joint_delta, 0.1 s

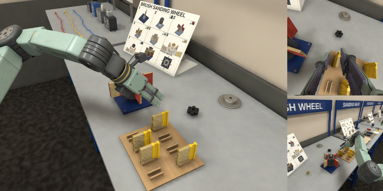R joints -65 107 72 124 102 77 -83, 751 -4 987, 64 0 -77, 24 -95 20, 28. Torso joints 597. Base. Camera 500 -479 1396, 33 73 -60, 90 -43 -2

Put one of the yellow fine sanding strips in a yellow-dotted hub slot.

R499508531564604462544500
